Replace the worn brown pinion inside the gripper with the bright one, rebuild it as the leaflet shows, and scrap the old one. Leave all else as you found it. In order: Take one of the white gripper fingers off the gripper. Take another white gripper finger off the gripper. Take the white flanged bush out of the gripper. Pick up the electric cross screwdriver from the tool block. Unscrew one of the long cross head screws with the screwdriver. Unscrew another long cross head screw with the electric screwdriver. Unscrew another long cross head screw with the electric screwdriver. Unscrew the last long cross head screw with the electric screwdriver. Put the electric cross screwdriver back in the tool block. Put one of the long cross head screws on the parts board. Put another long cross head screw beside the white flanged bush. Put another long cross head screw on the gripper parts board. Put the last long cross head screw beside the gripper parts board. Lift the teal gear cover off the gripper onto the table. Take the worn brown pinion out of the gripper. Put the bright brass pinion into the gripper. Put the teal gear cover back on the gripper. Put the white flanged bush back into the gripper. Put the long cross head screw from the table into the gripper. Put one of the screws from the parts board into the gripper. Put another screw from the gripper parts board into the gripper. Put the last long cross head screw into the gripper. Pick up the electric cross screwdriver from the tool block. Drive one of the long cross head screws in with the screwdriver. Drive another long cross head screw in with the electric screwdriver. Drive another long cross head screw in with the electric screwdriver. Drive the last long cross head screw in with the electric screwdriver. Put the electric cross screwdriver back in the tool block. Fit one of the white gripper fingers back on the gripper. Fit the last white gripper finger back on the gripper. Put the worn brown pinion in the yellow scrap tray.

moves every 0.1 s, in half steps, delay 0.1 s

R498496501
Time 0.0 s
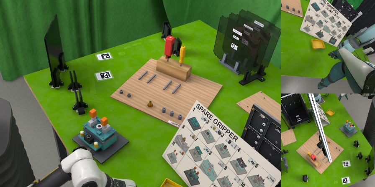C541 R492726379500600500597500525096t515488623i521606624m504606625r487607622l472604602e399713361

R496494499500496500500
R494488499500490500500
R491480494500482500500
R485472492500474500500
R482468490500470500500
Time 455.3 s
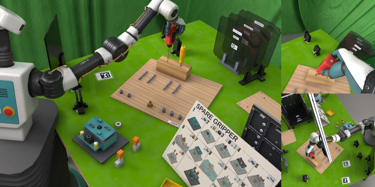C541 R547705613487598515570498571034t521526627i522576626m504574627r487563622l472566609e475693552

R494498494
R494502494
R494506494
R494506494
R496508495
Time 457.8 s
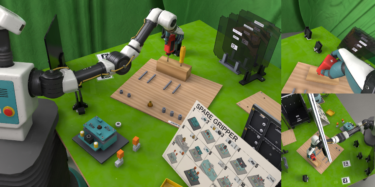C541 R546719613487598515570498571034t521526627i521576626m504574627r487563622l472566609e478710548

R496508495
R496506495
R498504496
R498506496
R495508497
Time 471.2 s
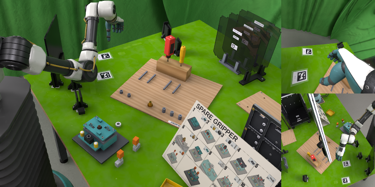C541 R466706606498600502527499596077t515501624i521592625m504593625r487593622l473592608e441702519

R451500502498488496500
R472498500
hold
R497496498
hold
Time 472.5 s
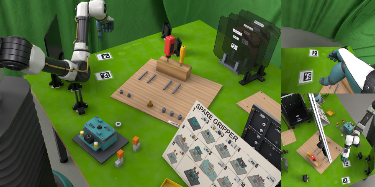C541 R456706607500600500519500598077t515501624i521592625m504593625r487593622l473592608e434705522

hold
B500500499
B500501494
B501502485
B502503476
B503504467
B503505460
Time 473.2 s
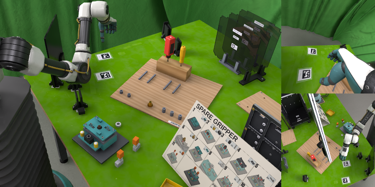C541 R461706602500600500523500597077t515501624i521592625m504593625r487593622l473592608e435705519

B504506452
B505507445
B505508438
B505509433
B506509428
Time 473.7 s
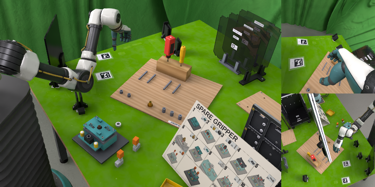C541 R481706582500600500541500591077t515501624i521592625m504593625r487593622l473592608e439705504

B507509423
B507510422
B507510420
B507510418
B507510418
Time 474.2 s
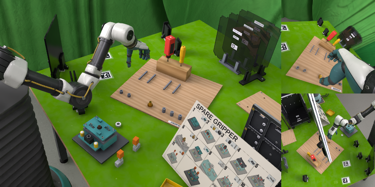C541 R502706544500600500565500576077t515501624i521592625m504593625r487593622l473592608e440705482

B507510420
B507510420
B506509424
B506509428
B506509433
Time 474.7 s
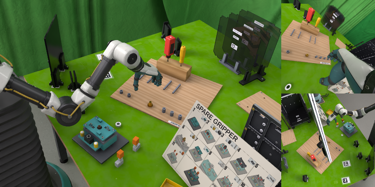C541 R511706500500600500585500553077t515501624i521592625m504593625r487593622l473592608e434705459

B505508439
B504507444
B504506452
B504505460
B503504467
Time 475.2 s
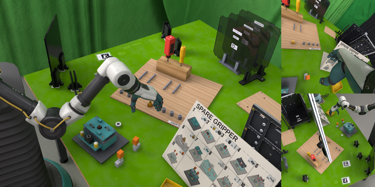C541 R509706466500600500595500533077t515501624i521592625m504593625r487593622l473592608e424705443

B502503476
R497496502 B501502484
hold
hold
hold
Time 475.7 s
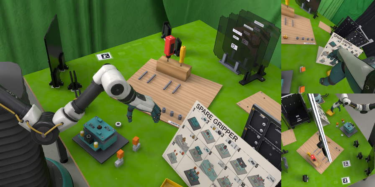C541 R506706454500600500597500525077t515501624i521592625m504593625r487593622l473592608e420705439

hold
E506502
E528507
E561514
E593522
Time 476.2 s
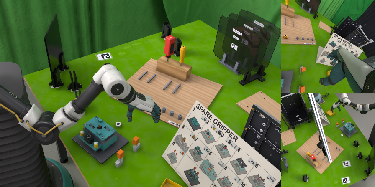C541 R507706454500600500597500525077t515501624i521592625m504593625r487593622l473592608e420705439

E615527
E620529
E608526
E579519
hold
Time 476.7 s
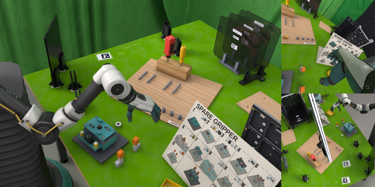C541 R507706454500600500597500525077t515501624i521592625m504593625r487593622l473592608e420705439

hold
hold
hold
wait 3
R485504508500496500500t500490500i500509500m500510500r501510500l500507497
R470514516500490500500i500508500
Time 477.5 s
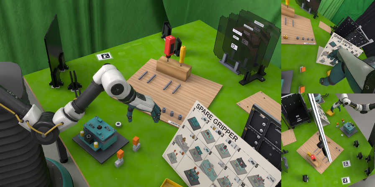C541 R507706454500600500597500525077t515501624i521592625m504593625r487593622l473592608e420705439

R453522522500484500500r500509499l500507497
R442526526500480500500i500503500m500503500l499506497
R435530533500478500500
R436530538500478500500
R438530538500480500500
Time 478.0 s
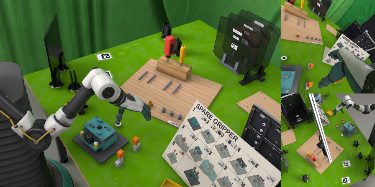C541 R495712460500600499592500538096t515491624i521603625m504603625r487604621l472602604e412712435

R438530538500480500500
R441532534500478500500
R441532532502478500500
R441532530502478500500
R441530530500478502500
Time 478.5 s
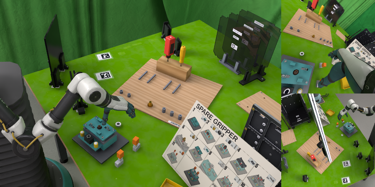C541 R480721468501600499584500555096t515491624i521603625m504603625r487604621l472603603e400720434

R441532530500480502500
R439538532500480500500
R445546531500482500500
R451548530500484500500
R462542523500486500500
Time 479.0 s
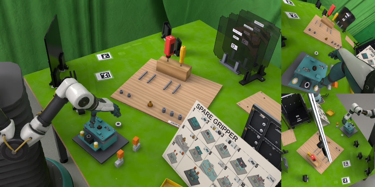C541 R465731476501600500573500569096t515491624i521603625m504603626r487604621l472603603e387727437

R473528517500490500500
R487512508
hold
R500498502
hold
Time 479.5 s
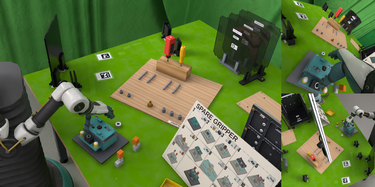C541 R460738479501600500568500574096t515491624i521603625m504603625r487604621l472603603e379729441

hold
hold
hold
R500498502
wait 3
R498502502
R496506501
R493510505
R493512507
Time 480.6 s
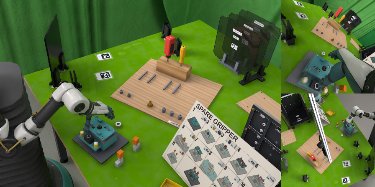C541 R460739479501600500568500574096t515491624i521603625m504603625r487604621l472603603e379730441

R493514509
R495514507
R495510507
R495506505
R497502504
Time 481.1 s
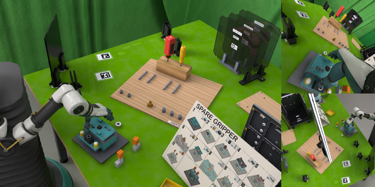C541 R459743480500600500568500574096t515491624i521603625m504603625r487604621l472603603e376731444

hold
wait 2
R498498502
R498500502
R500504502
R499506504
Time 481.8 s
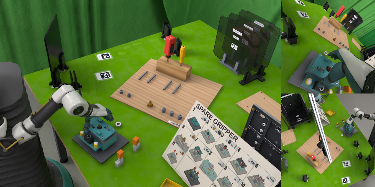C541 R458744481501600500568500574096t515491624i521603625m504603625r487604621l472603603e375731444

R499506504
R500508502
R500508502
R500508502
R498506502
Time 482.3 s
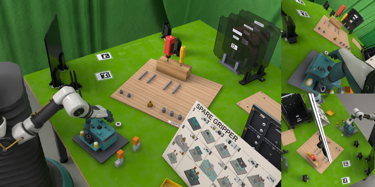C541 R459746481500600500568500574096t515491624i521603625m504603625r487604621l472603603e374731445

R498504502
hold
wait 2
R500496502
R500494502t500499500
R500494502
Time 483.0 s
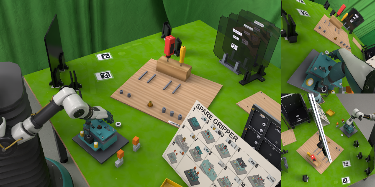C541 R459747481500600500568500574096t515491624i521603625m504603626r487604621l472603603e374731445

hold
hold
Rt500506501i500494500m500496500r500494500l500496502
hold
Ri500495500m500496500r500494500
Rt500503500i500495500m500495500r500494500
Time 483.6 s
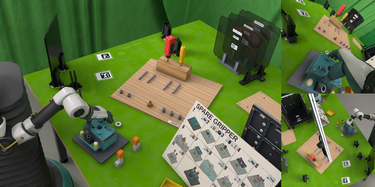C541 R459747481501600500568500574091t515493624i521597625m504600625r487599621l472599605e374731445

Ri500495500r500494500
Ri500495500m500495500r500494500
Rt500494499i500501500m500495500r500494500l500503498
Rm500495500r500494500
Rm500495500r500499500l500504498
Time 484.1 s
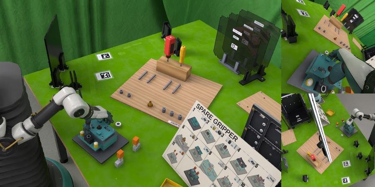C541 R459747481501600500568500574083t515495625i521592625m504593625r487591621l472599605e374731445

Rm500495500l500504498
Rt500503501i500499500m500500499r500499501
Rt500510502i500495500m500498499r500498501l500501500
Rt500518503i500491501m500496500r500497500
Rt500522503i500489501m500494500l500499501
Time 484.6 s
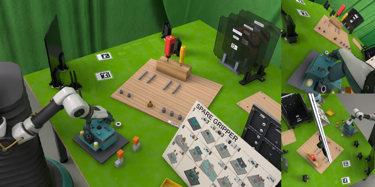C541 R459747481501600500568500574082t515495625i521592625m504591625r487591622l472605602e374731445

Rt500518502m500494500l500498501
Rt500518501i500490500m500492499r500496500
Rl500501500
hold
Rr501495500
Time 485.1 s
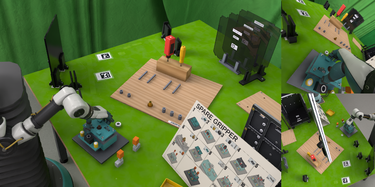C541 R459747481501600500568500574076t515500626i521590626m504590625r487590621l472603603e374731445

Rm500493500l500498501
hold
Rl500498501
Rl500498501
hold
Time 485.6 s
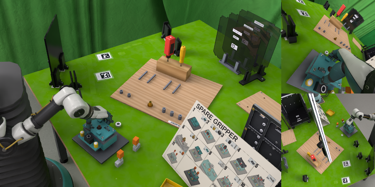C541 R459747481501600500568500574076t515499626i521590626m504590625r488590621l473598605e374731445

Rl500498501
hold
hold
hold
hold
hold
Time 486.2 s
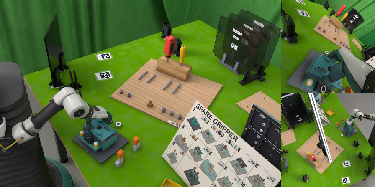C541 R459747481501600500568500574076t515499626i521590626m504590625r488590621l473596607e374731445

hold
hold
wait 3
R498496502
R498494502
R498492502
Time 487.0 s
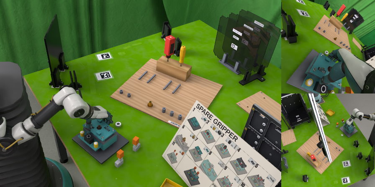C541 R459747481501600500568500574076t515500626i521590626m504590625r488590621l473596607e374731445

R498490502
R496488501
R496490501
R496490501
R498490502t502518501i499491500r499496501l500499500
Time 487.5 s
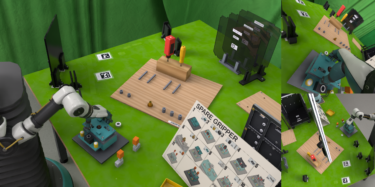C541 R459746481501600500568500574076t515500626i521590626m504590625r488589621l473596607e375731445

R498490502
R500490502
R500490502i500490500r500497500l500492503
hold
R498492502
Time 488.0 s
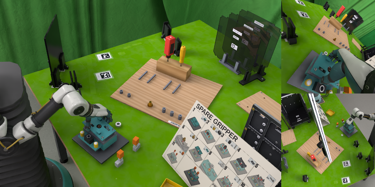C541 R459744481500600500568500574075t516500626i521590626m504590626r487588622l473591608e375731445

hold
Rt501517501l500501500
hold
hold
Rr500497500l500501500
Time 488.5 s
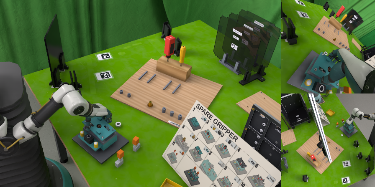C541 R459744481500600500568500574076t515500626i521590625m504590626r487588622l473588610e376731445

hold
hold
hold
hold
hold
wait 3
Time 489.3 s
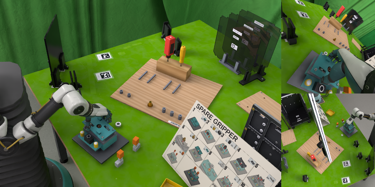C541 R459744481501600500568500574076t515500626i521590625m504590626r487587622l473588610e376731445

hold
Rt500518501
hold
hold
hold
hold
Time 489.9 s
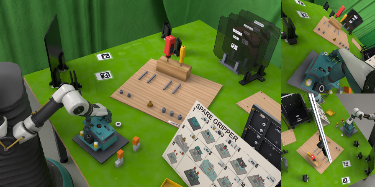C541 R459744481501600500568500574075t515500626i521590625m504590626r487587622l473588610e376731445

hold
R498494502
R498490502
R498486502
R498484502
R498484502
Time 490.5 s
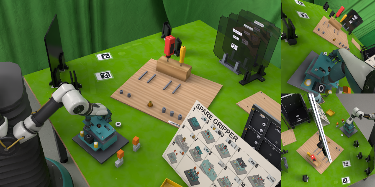C541 R459742481500600500568500574075t515500626i521590625m504590626r487586622l473588610e376731445

R500486502m501492498
R500486500
R498488500
R498488500
hold
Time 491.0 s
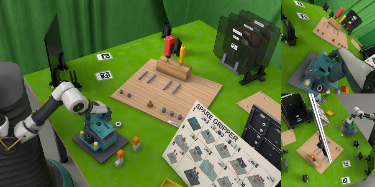C541 R459740481500600500568500574075t515500626i521590625m505590625r487585622l473588610e378731445

hold
hold
R498498502
R498500502
hold
R498498502
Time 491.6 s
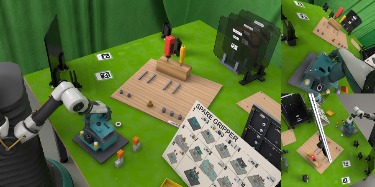C541 R459740481500600500568500574075t515500626i521590625m505590625r487585622l473588610e378730445

R498498502
R500500502t501518501m499492499r501501500
hold
hold
hold
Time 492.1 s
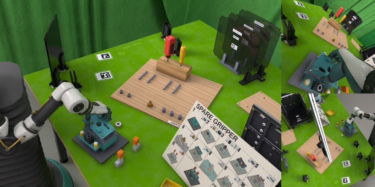C541 R459740481500600500568500574075t515500626i521590625m504590625r488586622l473588610e377731445

Rr500499500
hold
R496494501498500498500
R496494501496500497500
R495494503495500495500
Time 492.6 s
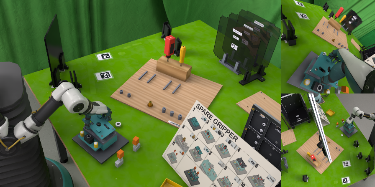C541 R459740481501600500568500574075t516500626i521590625m504590625r488586622l473588610e377731445

R497494504495500493500
R497494504495500493500
R495494503495500495500
R495494505493500495500
R497492504493500493500
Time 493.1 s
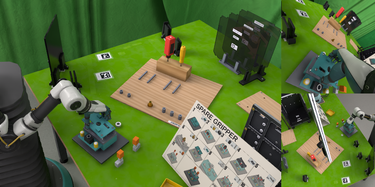C541 R458740481505600495568500574075t516500626i521590625m504590625r488585622l473588610e375731450

R497492504495500493500
R496494501495500495500
R496496501497500495500
R498496502
R498496502498500498500
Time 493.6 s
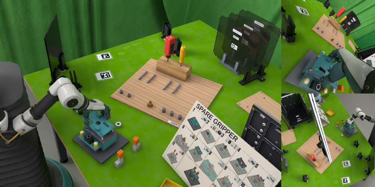C541 R458739481510599491568500574075t516500626i521590625m504590625r488585622l473588610e373732456

R500496502
Rt499517501m501492499r500501500
hold
hold
hold
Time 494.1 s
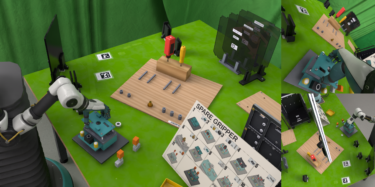C541 R458739481511599490568500574075t515500626i521590625m504590625r488586622l473588610e373732456

Rr500499500
R498498502
R500500502
hold
R498500502
hold
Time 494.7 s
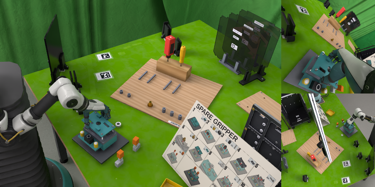C541 R458740481511599490568500574075t515500626i521590625m504590625r488585622l473588610e372732456

R496500501
R498500502
Rr499501500
R500500500
R498500500r500499500
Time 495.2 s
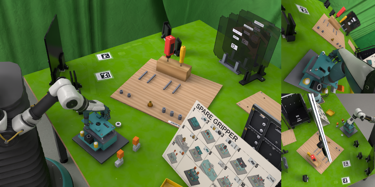C541 R458740481511599490568500574075t515500626i521590625m504590625r487585622l473588610e372732456

R498500500
R498498502500500500500
hold
hold
hold
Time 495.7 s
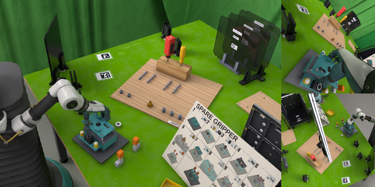C541 R458741481511599490568500574075t515500626i521590625m505590625r487585622l473588610e371732455

hold
hold
R498498502
R498500502
R498502502
R500502500t501517501
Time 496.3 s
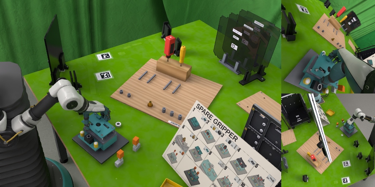C541 R458742481511599490568500574075t515500626i521590625m505590625r487585622l473588610e371732455

R500502502
R498504502
R497504504
R498502502
R498502502
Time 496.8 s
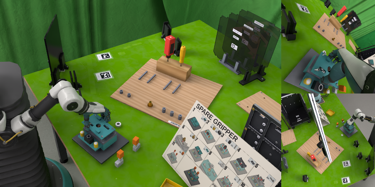C541 R458743481511599490568500574075t515500626i521590625m505590625r487585622l473588610e370732455

R498502500
R498502502
R498502502
R500502502
R500502500
